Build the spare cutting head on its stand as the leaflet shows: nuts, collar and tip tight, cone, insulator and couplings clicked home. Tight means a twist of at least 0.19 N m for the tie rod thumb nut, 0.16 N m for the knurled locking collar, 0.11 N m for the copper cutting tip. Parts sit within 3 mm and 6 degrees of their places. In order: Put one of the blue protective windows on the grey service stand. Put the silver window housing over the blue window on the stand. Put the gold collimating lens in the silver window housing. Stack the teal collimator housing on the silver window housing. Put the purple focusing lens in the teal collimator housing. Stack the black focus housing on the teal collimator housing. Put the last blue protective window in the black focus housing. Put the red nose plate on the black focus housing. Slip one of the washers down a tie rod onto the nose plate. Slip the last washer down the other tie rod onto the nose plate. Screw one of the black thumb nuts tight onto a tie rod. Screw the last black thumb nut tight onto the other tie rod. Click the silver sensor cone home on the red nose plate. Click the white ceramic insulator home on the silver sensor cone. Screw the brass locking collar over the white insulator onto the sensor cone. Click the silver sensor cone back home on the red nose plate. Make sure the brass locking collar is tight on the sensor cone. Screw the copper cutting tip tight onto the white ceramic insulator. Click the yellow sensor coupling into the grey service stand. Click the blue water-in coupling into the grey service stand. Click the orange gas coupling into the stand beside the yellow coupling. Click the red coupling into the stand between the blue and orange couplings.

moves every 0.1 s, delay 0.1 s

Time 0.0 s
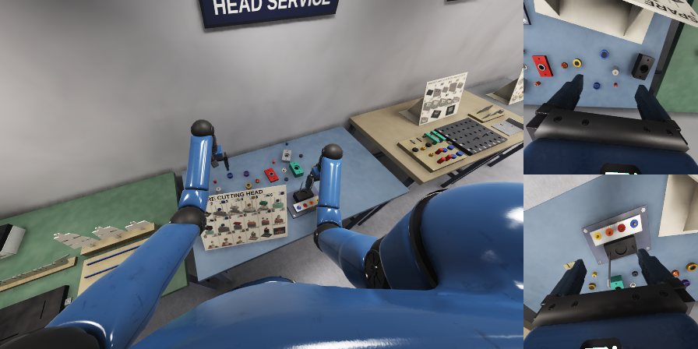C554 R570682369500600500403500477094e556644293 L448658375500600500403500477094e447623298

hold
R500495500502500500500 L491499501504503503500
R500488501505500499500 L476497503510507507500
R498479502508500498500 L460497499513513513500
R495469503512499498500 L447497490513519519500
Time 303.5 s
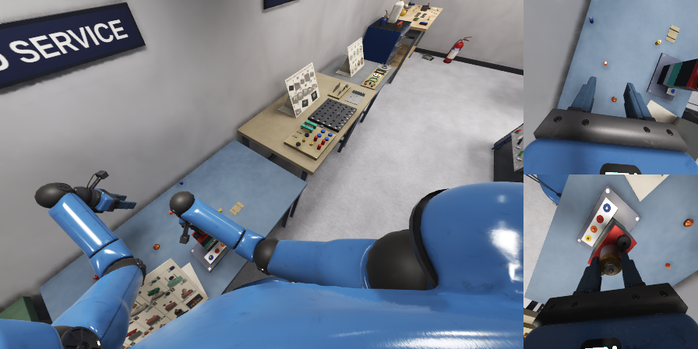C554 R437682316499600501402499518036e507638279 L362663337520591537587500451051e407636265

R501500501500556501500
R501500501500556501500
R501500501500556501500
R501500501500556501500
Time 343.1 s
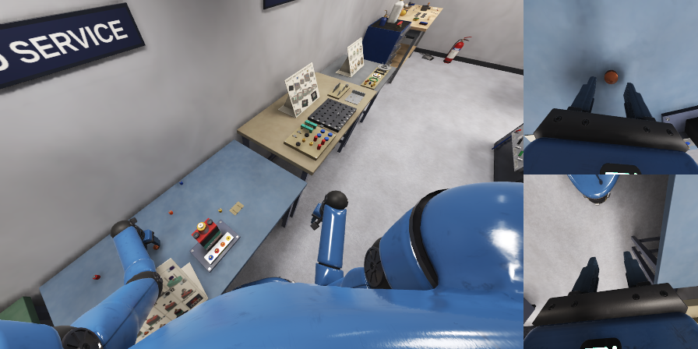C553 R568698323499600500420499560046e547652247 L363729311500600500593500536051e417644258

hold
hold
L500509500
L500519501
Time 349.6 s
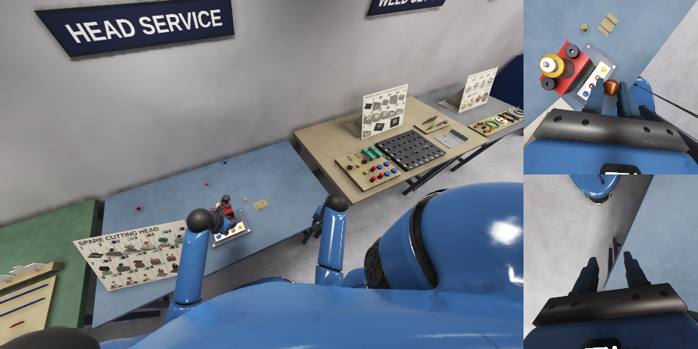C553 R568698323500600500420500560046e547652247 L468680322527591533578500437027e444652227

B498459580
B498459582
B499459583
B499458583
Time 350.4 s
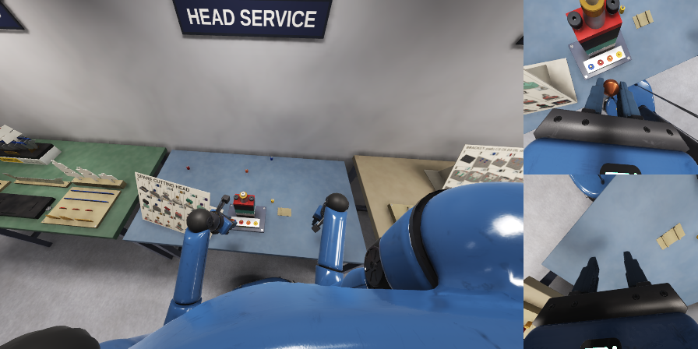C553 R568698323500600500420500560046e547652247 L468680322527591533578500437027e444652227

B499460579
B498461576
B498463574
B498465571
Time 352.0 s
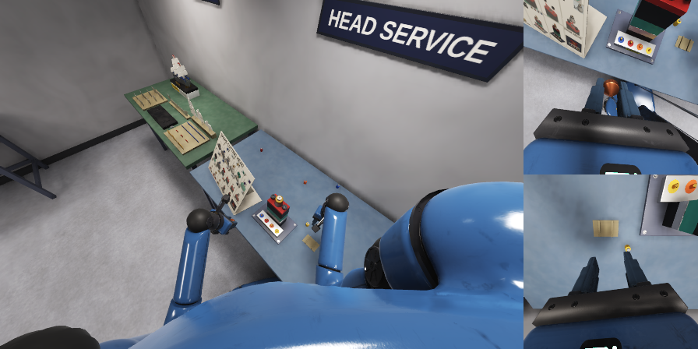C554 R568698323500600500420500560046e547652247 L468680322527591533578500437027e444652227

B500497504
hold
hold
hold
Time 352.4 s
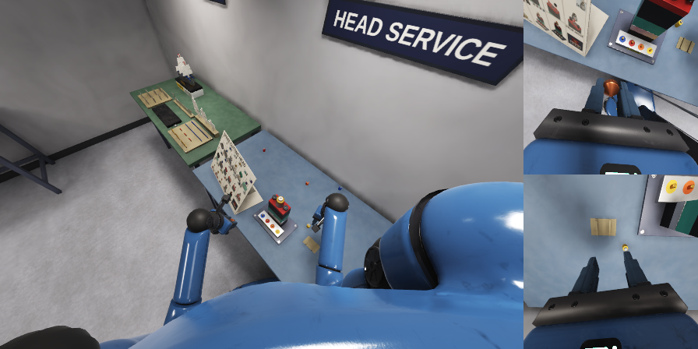C554 R568698323500600500420500560046e547652247 L468680322527591533578500437027e444652227

L501494505499502497500
L504489511498505494500
L508490522495509489500
L511491532493512484500
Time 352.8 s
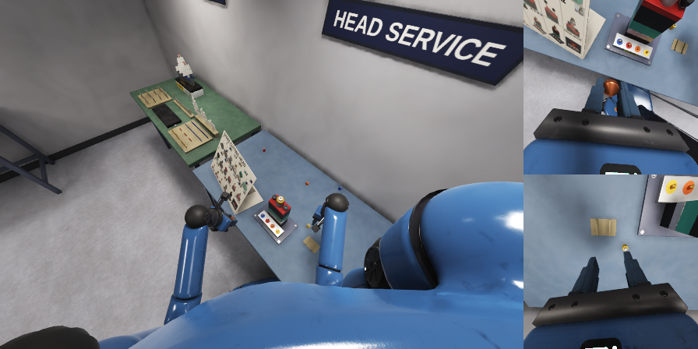C553 R568698323500600500420500560046e547652247 L470678325534589529574493433027e445652236

L517487538491514482500
L524484538489515483500
L535487531487515492500
L547492523488514504500
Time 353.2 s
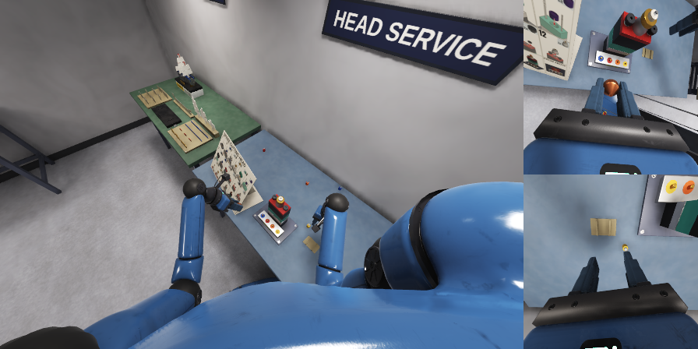C554 R568698322500600500420500560046e547651246 L479673341559580505553466423027e446646265

L554497515491511515500
L555500509496508523500
L551498506502505526500
L545494505506504526500
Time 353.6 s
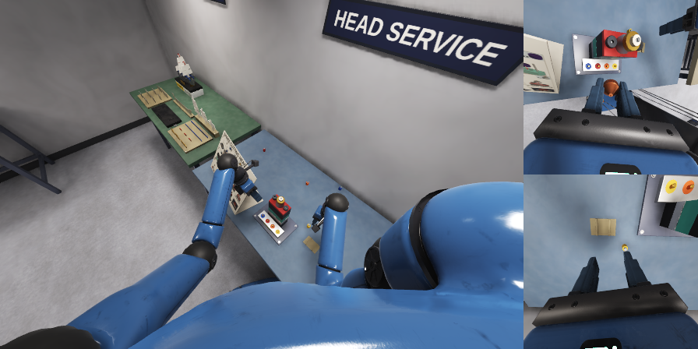C554 R568698323500600500420500560046e547652246 L502672347536592487549469418027e462635281

L536492504508503522500
L528492503508502518500
L519497502506501512500
L512501501505501507500
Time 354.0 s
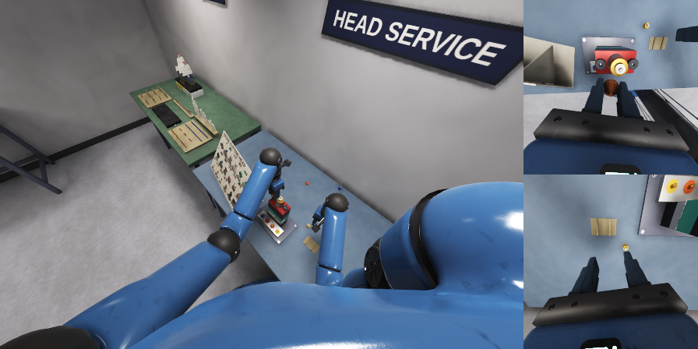C554 R568698323500600500420500560046e547652247 L517669349505600497551495414027e476629284

L505503501503500503500
hold
L500500500500500500500
hold
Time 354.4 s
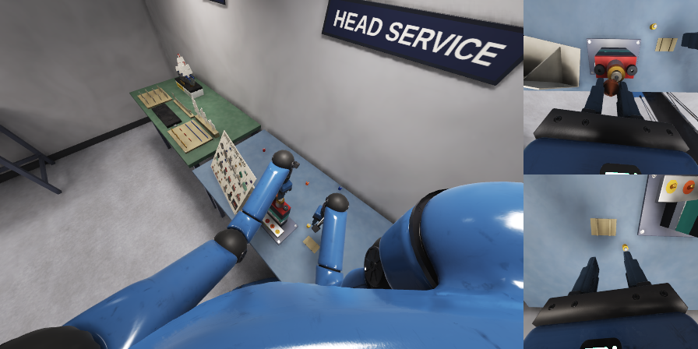C554 R568698323500600500420500560046e547652247 L520670349500600500551500414027e478628283

hold
L505503498
L509507497
L508507497
L505505498
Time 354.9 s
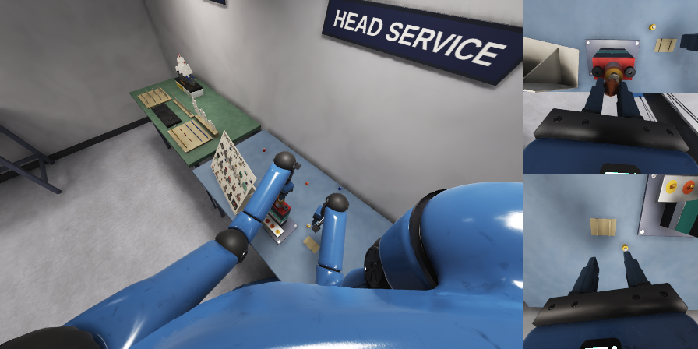C554 R568698323500600500420500560046e547652247 L522672349500600500551500414027e479628283

L502504499500500499500
L500503500
L499504500
L500505500
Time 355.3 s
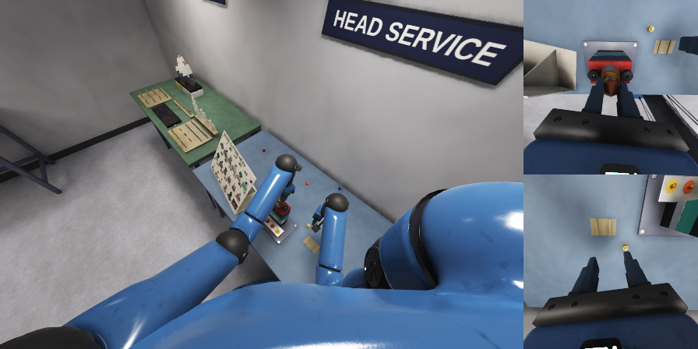C554 R568698323500600500420500560046e547652247 L523674348501600500551500414027e479628282

L500503500
hold
hold
L500500500500500500507
L500501500500504500500
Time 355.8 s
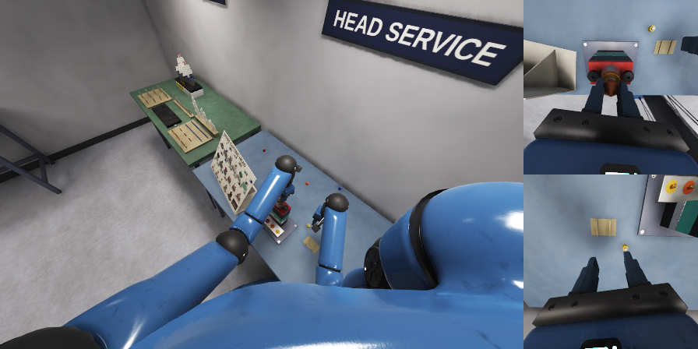C554 R568698323500600500420500560046e547652247 L523675348501600500551500414027e479628283

L500501500500523500500
L500501500500545500500
L500501500501554500500
L500501500501555500507
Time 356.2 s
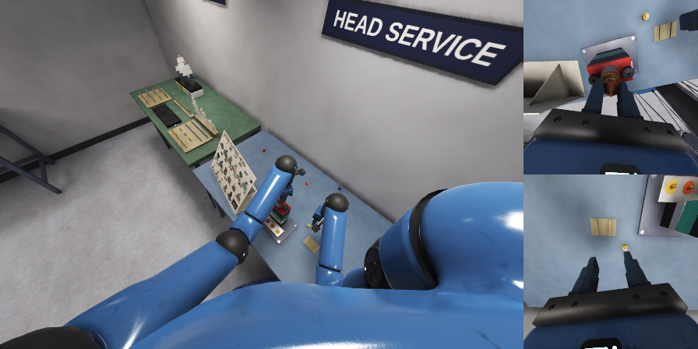C554 R568698323500600500420500560046e547652247 L523675348501600500497500400027e479628283

L500501500500555500500
L500501500500556500500
L500501500501556500500
L500501500501555500500
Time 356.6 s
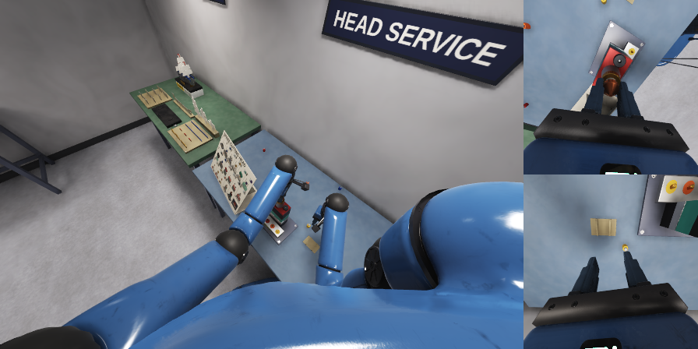C554 R568698323500600500420500560046e547652247 L523675348501600500430501429027e479628282

L500501500500555500500
L500501500500555500500
L500501500501555500500
L500501500501556500500
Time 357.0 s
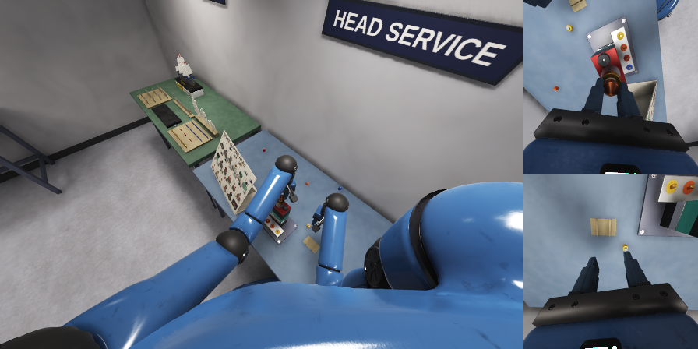C554 R568698323500600500420500560046e547652247 L523675348501600500400501505027e479628282

L500501500500556500500
L500501500500555500500
L500501500501555500500
L500501500501556500500
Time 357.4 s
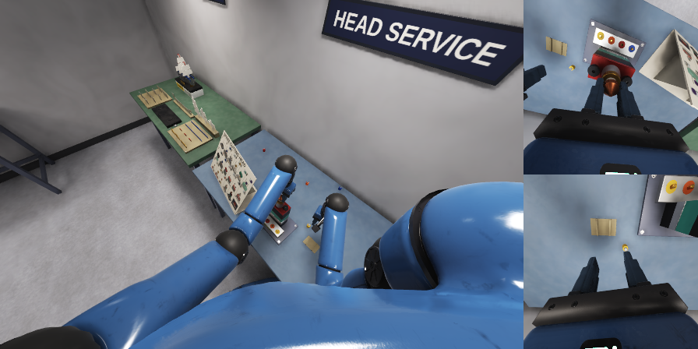C554 R568698323500600500420500560046e547652247 L523675348501600500438500579027e479628283

L500501500500555500500
L500501500500555500500
L500501500501555500500
L500501500501556500500
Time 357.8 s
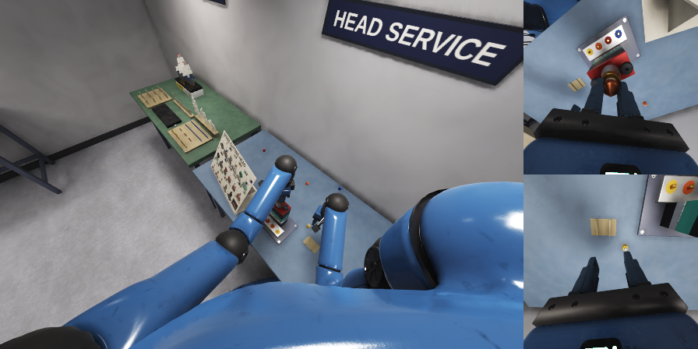C554 R568698323500600500420500560046e547652247 L523676348501600500519500598027e479628283

L500501500501556500500
L500501500501555500500
L500501500501555500500
L500501500501556500500
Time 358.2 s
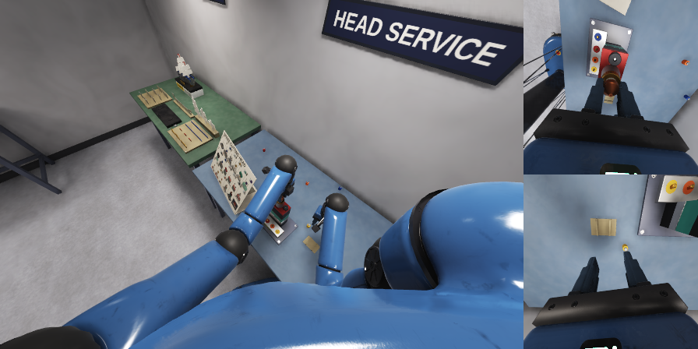C554 R568698323500600500420500560046e547652247 L523676348501600500591500541027e479628283

L500501500501555500500
L500501500501551500500
L500501500500532500500
L500501500500511500500
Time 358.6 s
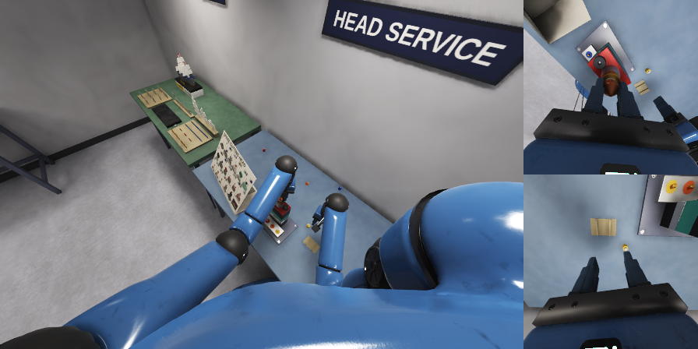C554 R568698323500600500420500560046e547652247 L523676349500600500596500473027e479628283

hold
hold
L500500500500500500500
hold
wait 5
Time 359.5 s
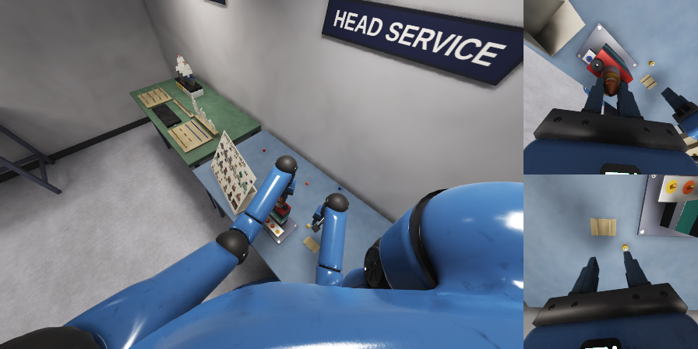C554 R568698323500600500420500560046e547652247 L523676348500600500596500471027e479628282

hold
L500500500500500500510
L500500500500500500509
hold
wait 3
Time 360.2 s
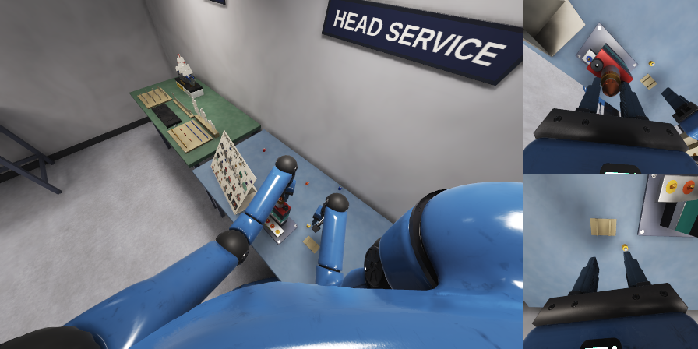C554 R568698323500600500420500560046e547652247 L523676348500600500596500471037e479628282

L500499500500495500500
L500500500500474500500
L500500500500454500500
L500500500500446500500
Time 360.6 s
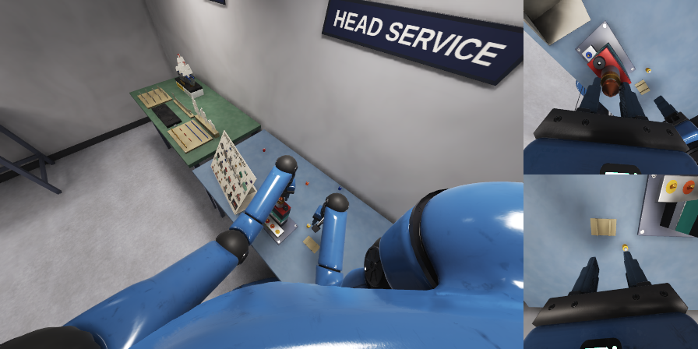C554 R568698323500600500420500560046e547652247 L523676349500600500600500508036e479628282

L500500500499445499500
L500500500499445499500
L499499500500445500500
L500499499500445501500
